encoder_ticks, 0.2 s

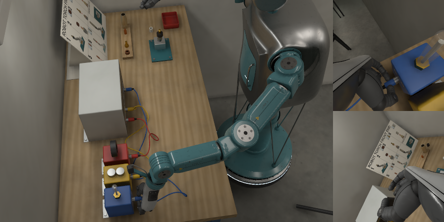R joints 92 21 -41 115 42 -110 162, 565 -75 374, 67 70 -24, 47 -66 -59, 13, tips 17 27 106, 17 67 108, 6 43 74. L joints 83 48 -60 41 62 -73 93, 654 538 43, 39 -43 -82, 0 -88 47, 5, tips 18 -32 106, 19 -60 109, 7 -45 63. Torso joints 252. Base. Camera 579 1054 1244, -4 -59 -80, -99 11 -3
3092,2285,1587,3354,2530,796,3886,13,17,27,106,17,67,108,6,43,74,2997,2598,1368,2518,2752,1212,3104,5,18,-32,106,19,-60,109,7,-45,63,252,0,0,2048

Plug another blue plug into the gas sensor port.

3092,2285,1587,3355,2531,795,3886,13,17,27,106,17,67,108,6,43,74,2990,2636,1374,2590,2755,1185,3133,14,17,-25,106,18,-69,108,7,-44,66,252,0,0,2048
